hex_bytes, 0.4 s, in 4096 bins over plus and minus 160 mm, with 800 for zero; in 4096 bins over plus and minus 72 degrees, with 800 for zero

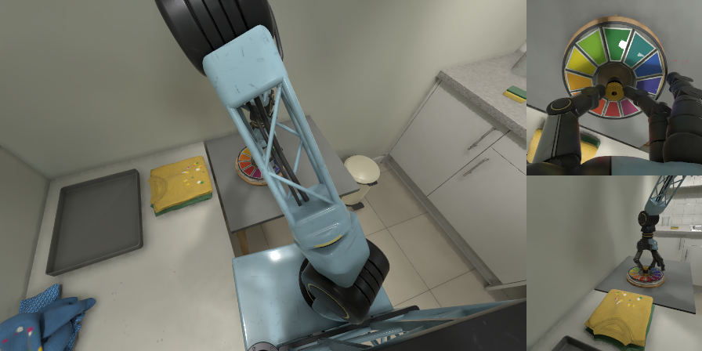R -11 746 619, 0 100 0, 76 0 -65, 26, tips 0 -26 176, 30 95 176, 0 24 178, -30 94 176. Camera 825, 0 83 56, 100 0 0

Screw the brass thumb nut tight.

8008008007FF80088EEC0800800800800800800800800800800800800
